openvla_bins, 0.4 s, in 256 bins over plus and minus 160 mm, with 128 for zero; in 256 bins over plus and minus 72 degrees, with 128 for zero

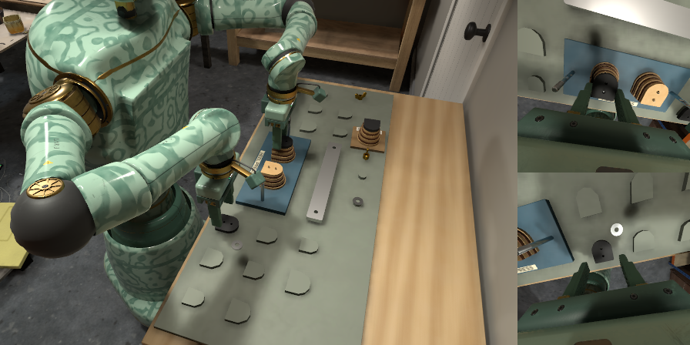R -76 78 801, 1 72 70, -31 66 -68, 55. L 53 -85 954, 0 72 70, -32 66 -68, 41. Base. Camera 686, 0 -71 -70

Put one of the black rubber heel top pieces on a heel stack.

128 128 128 128 128 128 127 128 128 127 128 128 128 130 128 128 128
